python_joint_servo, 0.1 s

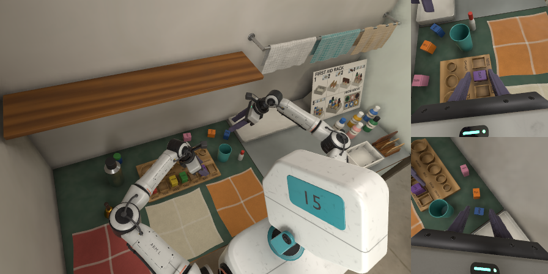R joints 97 47 -88 75 -78 69 -18, 637 -241 873, 35 36 -87, 71 -71 0, 57. L joints 93 27 -92 85 -70 65 -38, 506 -9 815, -2 -50 -86, -100 4 0, 52. Torso joints 204. Base. Camera 39 354 1792, 50 -37 -79, -47 -88 12
right.servo_j([1.689, 0.822, -1.539, 1.305, -1.362, 1.206, -0.317])
right.gripper.move(0.057)
left.servo_j([1.615, 0.474, -1.603, 1.486, -1.214, 1.132, -0.670])
left.gripper.move(0.052)
torso.move(0.204)
base.move(0.000, 0.000, 0.000)

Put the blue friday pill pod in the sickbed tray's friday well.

right.servo_j([1.690, 0.822, -1.539, 1.306, -1.362, 1.206, -0.317])
left.servo_j([1.653, 0.486, -1.583, 1.491, -1.194, 1.168, -0.643])
left.gripper.move(0.056)
